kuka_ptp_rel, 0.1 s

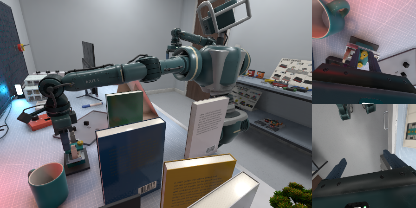R joints 109 11 -83 86 -71 101 -101, 416 15 289, 0 0 -100, 0 100 0, 110. L joints 85 121 -101 42 104 -82 -164, -59 802 89, 0 0 -100, 99 10 0, 27. Torso joints 303. Base. Camera -589 766 432, 79 -48 -38, -50 -86 5

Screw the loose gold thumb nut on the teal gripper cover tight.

L: PTP_REL {A1 -0.13, A2 0.12, A3 0.05, A4 0.32, A5 0.04, A6 0.07, A7 2.20}
L: GRIP(33.5)
